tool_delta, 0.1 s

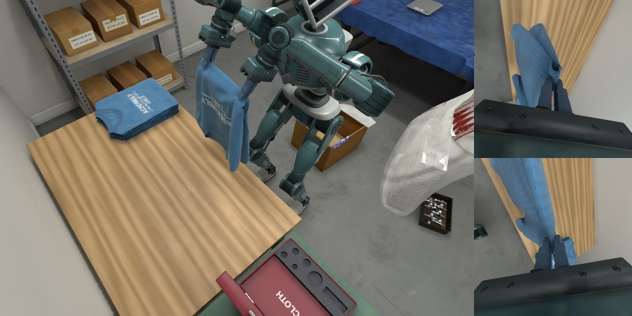R -104 629 887, -39 87 -31, -68 -49 -54, 7. L 21 628 724, -49 86 -17, -68 -50 -54, 6. Base. Camera 1871, 0 80 60, 100 0 0

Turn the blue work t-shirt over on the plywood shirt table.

R500500500500500500498 L500500500500500500499 B500524499
